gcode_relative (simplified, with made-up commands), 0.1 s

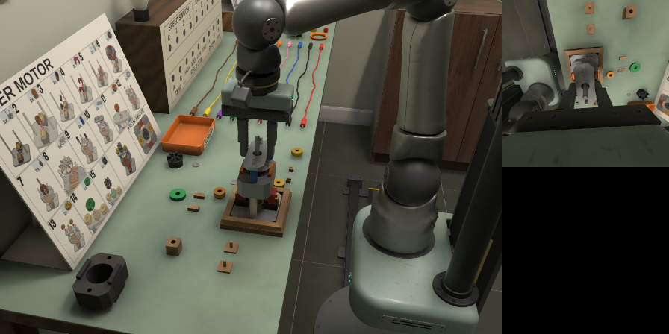R 341 196 141, 0 0 -100, 100 0 0, 35. Camera 210 873 597, 17 -80 -58, -98 -20 0

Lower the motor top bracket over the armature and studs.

G91 G1 X0.0 Y0.0 Z0.0 A-0.1 B0.0 C0.0 S48.8
